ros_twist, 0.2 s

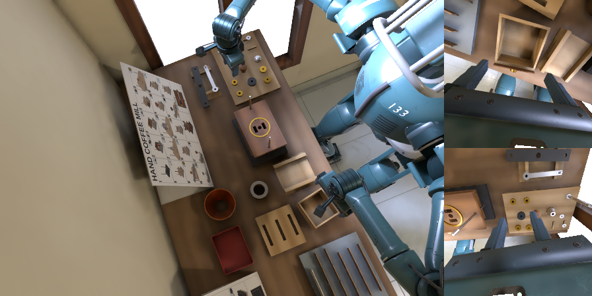R 410 -335 193, 0 0 -100, 14 -99 0, 44. L 289 165 113, 0 0 -100, 18 -98 0, 108. Base. Camera 576 260 1241, -3 -31 -95, -93 37 -9

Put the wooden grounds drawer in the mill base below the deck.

right_twist: {linear: {x: 0.000, y: 0.000, z: 0.000}, angular: {x: 0.00, y: 0.00, z: 0.00}}
right_gripper: {position: 0.044}
left_twist: {linear: {x: -0.003, y: 0.015, z: -0.061}, angular: {x: 0.00, y: 0.00, z: 0.00}}
left_gripper: {position: 0.108}
cmd_vel: {linear: {x: 0.000, y: 0.000}, angular: {z: 0.00}}
